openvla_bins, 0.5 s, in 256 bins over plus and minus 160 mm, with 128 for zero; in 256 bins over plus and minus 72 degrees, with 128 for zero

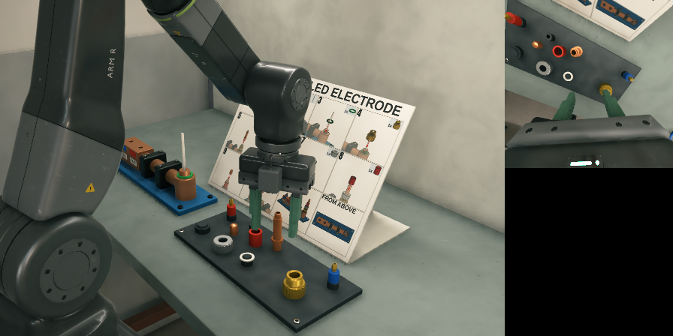R 36 92 851, -2 92 38, 94 15 -31, 52. Base. Camera 555, 0 -91 -42

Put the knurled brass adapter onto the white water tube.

149 166 109 132 122 124 120 128 128 128
